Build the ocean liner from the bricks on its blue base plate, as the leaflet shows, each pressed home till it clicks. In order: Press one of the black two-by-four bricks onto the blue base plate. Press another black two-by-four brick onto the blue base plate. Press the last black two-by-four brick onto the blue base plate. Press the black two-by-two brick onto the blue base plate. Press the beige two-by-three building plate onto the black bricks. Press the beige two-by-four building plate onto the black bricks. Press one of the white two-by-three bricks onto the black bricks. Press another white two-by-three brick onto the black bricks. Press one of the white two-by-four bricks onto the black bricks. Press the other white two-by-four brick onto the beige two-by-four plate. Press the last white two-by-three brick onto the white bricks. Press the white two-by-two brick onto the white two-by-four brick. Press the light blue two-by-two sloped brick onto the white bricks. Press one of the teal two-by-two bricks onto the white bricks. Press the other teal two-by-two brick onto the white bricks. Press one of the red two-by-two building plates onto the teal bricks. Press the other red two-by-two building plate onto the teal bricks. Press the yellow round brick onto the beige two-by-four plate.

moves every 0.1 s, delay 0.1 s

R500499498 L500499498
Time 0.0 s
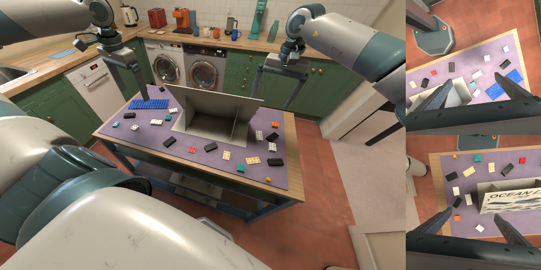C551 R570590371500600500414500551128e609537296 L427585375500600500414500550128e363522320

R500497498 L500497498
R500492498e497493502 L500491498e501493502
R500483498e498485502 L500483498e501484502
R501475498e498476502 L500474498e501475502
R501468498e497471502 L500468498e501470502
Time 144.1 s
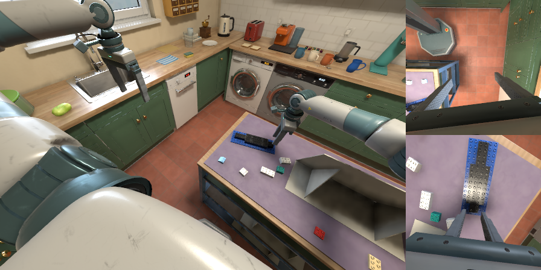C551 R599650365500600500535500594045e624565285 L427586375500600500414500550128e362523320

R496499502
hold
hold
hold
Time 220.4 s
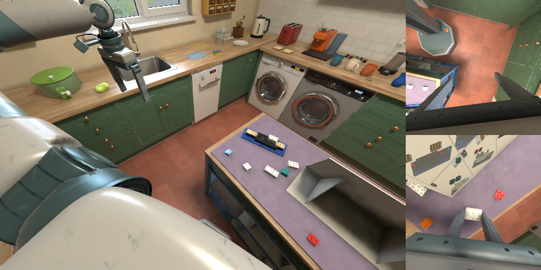C551 R712650274500600500520500598046e661556211 L427585376500600500414500550128e362523321

R450491542500518501500
R451494543500520501500
R451497544500521501500
R453497545500522500500
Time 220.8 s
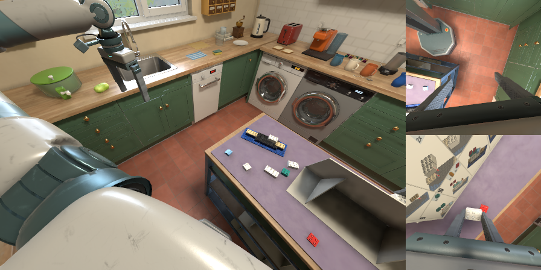C551 R695647288500600500539500592046e661552216 L427586376500600500414500550128e362523321

R455497544500522500500
R456497544500522500500e493496537
R457497543501522500500
R458497544501523500500
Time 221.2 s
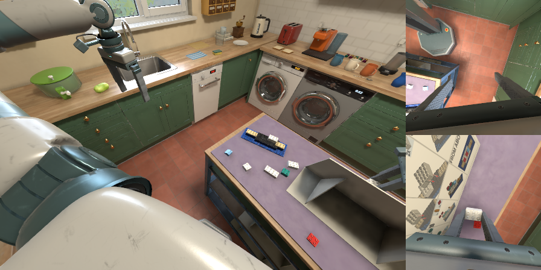C551 R680646303500600499561501579046e659551226 L427586376500600500414500550128e362523320

R458497543501523500500
R458497544501523501500e487497543 Le502499502
R458496544501523501500
R459496545500523500500
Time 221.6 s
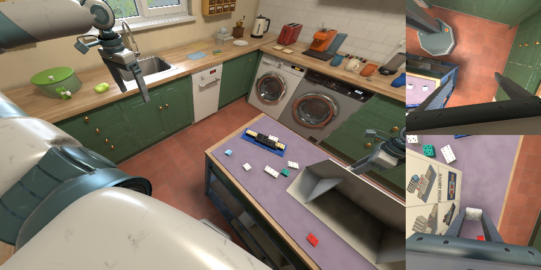C551 R665646319500600500580500560046e656550239 L427586376500600500414500550128e362524320

R459496544500523500500
R459497541500523500500
R461498534501523500500
R463499526501523500500
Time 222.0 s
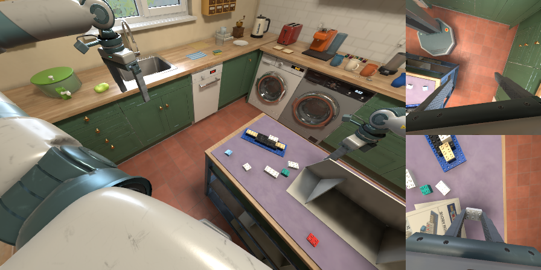C551 R651645334499600500593501535046e650549253 L427586375500600500414500550128e362523320

R465500520501523500500
R466500518501523500500
R466500518500523500500
R466500518500523500500e482497526 Le502500502
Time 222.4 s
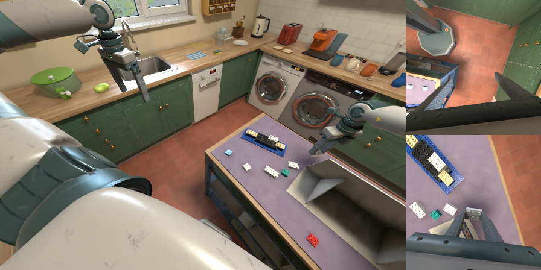C551 R639645342500600500600500509046e645549262 L427586375500600500414500550128e362524320

R466500518500523500500
R467499518500523500500
R467499517500523500500
R467499517500523500500
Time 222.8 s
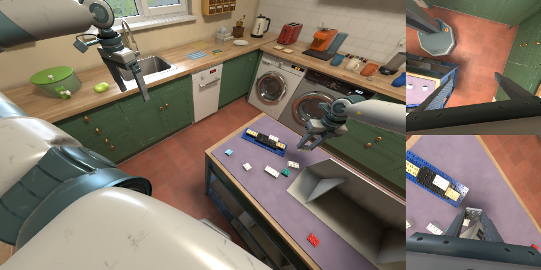C551 R627645349500600500598500481046e639547270 L427586375500600500414500550128e362523320

R466499516500523500500
R465499517500522500500
R460500519501518500500
R456503521501513500500
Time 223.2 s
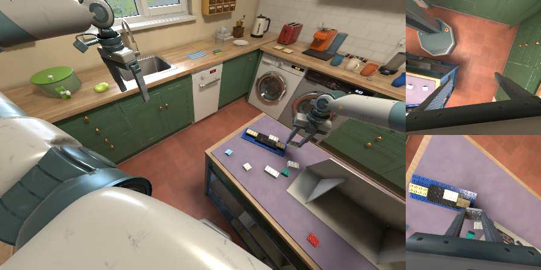C551 R616645355500600500590500456046e633547277 L427586375500600500414500550128e362523320

R453508523
R455513524
R468519517
R483522509
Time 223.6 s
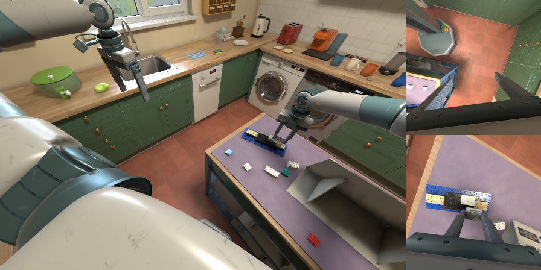C551 R600647363500600500584500445046e624549287 L427586375500600500414500550128e362523320

R495517501
hold
hold
hold
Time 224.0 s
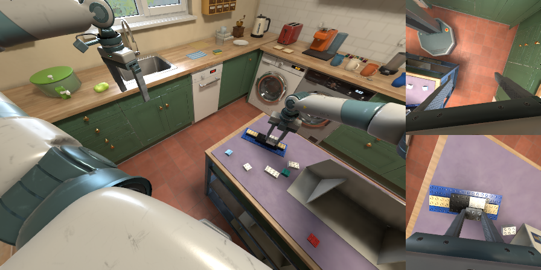C551 R596653366500600500584500446046e620553290 L427586375500600500414500550128e362523320

hold
hold
hold
hold
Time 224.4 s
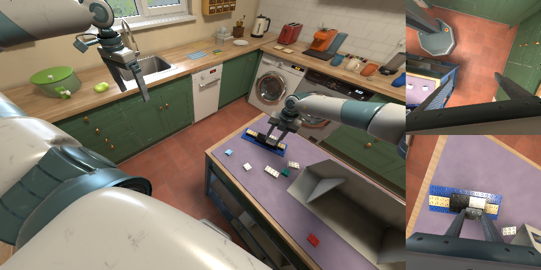C551 R596653366500600500584500446046e620553290 L427586375500600500414500550128e362523320

hold
R501499498
R502499497500501500500
hold
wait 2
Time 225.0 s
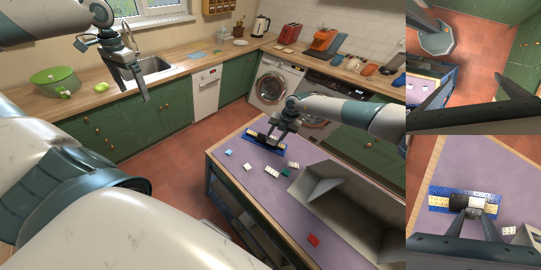C551 R596653365500600500584500445046e620553289 L427586375500600500414500550128e362523320

hold
R502500499
R503502499
R504503499
R503504499
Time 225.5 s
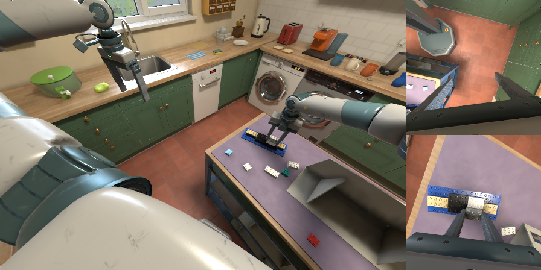C551 R597654365500600500583500445046e620554289 L427586375500600500414500550128e362523320

R502503498 L500499498
R501502498
hold
hold
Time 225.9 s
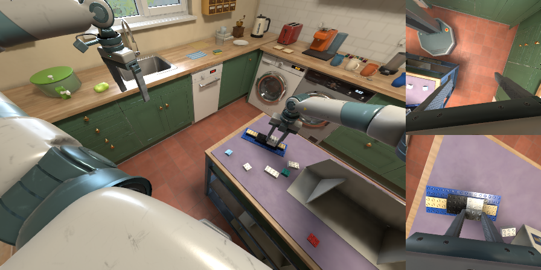C551 R598655365500600500583500445046e620555289 L427586375500600500414500550128e362523320

hold
R501500499500499500500
R501501499
R501502499
R500502498
hold
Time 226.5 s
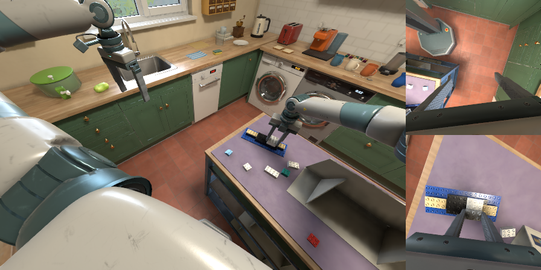C551 R598656365500600500584500446046e620555290 L427586375500600500414500550128e362523320

hold
R500503498
R501506498
R501509498
R501512498
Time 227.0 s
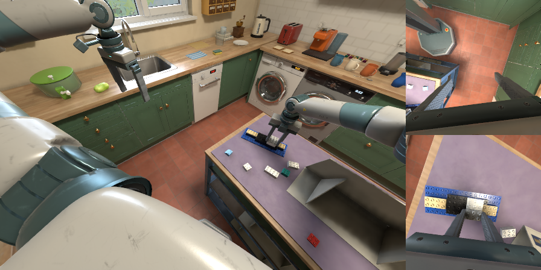C551 R598656366500600500584500446046e620556290 L427586375500600500414500550128e363523320

R501514498
R500515498
R500515498
hold
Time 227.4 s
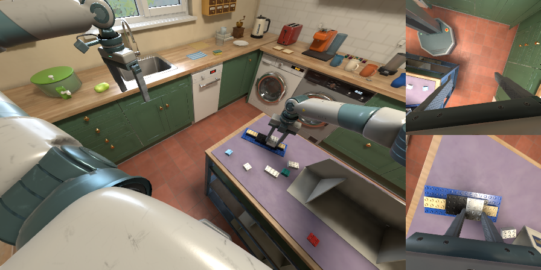C551 R598657366500600500584500446046e620557291 L427586376500600500414500550128e363523321

hold
R501510498
R501506498
R501502498
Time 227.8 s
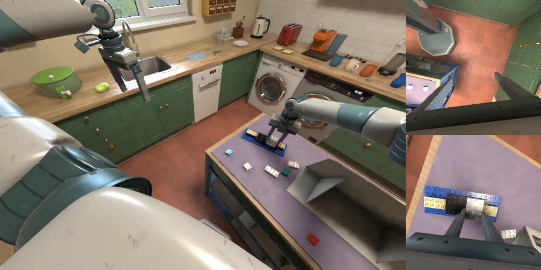C551 R599657367500600500584500446046e620557291 L427586376500600500414500550128e363523321

R501499498
R501497498
hold
hold
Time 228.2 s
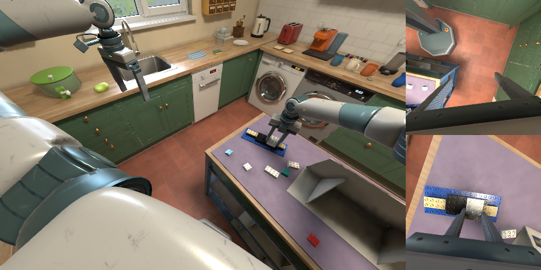C551 R598657365500600500584500446046e620556289 L427586375500600500414500550128e363523320

hold
hold
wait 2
R500500498
R500501498
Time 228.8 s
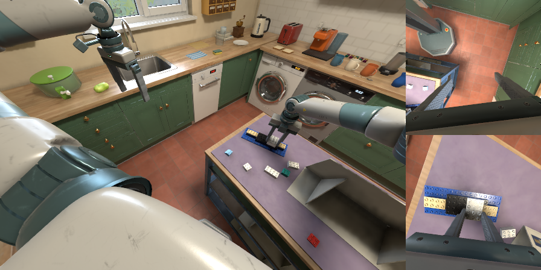C551 R598656365500600500584500446046e620556289 L427586375500600500414500550128e362523320

hold
hold
hold
R500500499500500500515
R500500499500500500512
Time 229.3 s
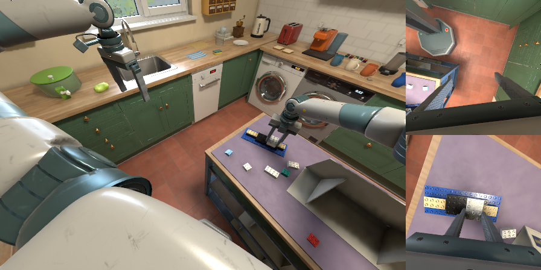C551 R598657365500600500584500446046e620556289 L427586375500600500414500550128e362523320

hold
hold
R500497498
R500494498
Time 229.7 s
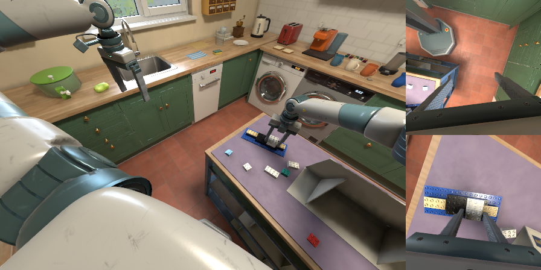C551 R598657365500600500584500446058e620556290 L427586375500600500414500550128e362523320

R500486498e499490501
R500476498
R500474498
R500482497
